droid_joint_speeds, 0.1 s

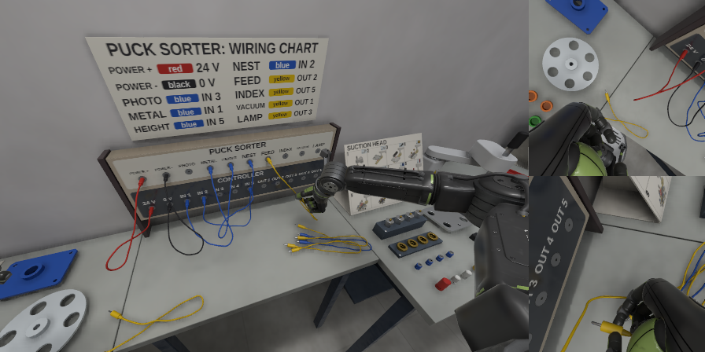R joints 91 63 -104 103 68 -60 158, 549 -298 128, 53 55 -65, 1 -77 -64, 1, tips 18 34 106, 19 54 109, 7 45 63, -10 42 56, -22 42 51. L joints 54 91 -30 117 119 -89 105, 348 298 327, -4 -87 -49, -37 -44 82, 14, tips 17 -26 106, 17 -68 108, 7 -44 74, -10 -40 66, -21 -39 59. Torso joints 474. Base. Head -17 36. Camera 105 -26 608, 77 -24 -59, -29 -96 0

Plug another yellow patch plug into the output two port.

[0.00, 0.00, 0.00, 0.00, 0.00, 0.00, 0.00, 1.00, 0.000, 0.000, 0.000, 0.000, 0.000, 0.000, 0.000, 0.000, 0.000, 0.000, 0.000, 0.000, 0.000, 0.000, 0.000, 0.00, 0.00, 0.00, 0.00, 0.00, 0.00, 0.00, 0.85, 0.000, 0.000, 0.000, 0.000, 0.000, 0.000, 0.000, 0.000, 0.000, 0.000, 0.000, 0.000, 0.000, 0.000, 0.000, 0.000, 0.000, 0.000, 0.00, 0.00, 0.00]
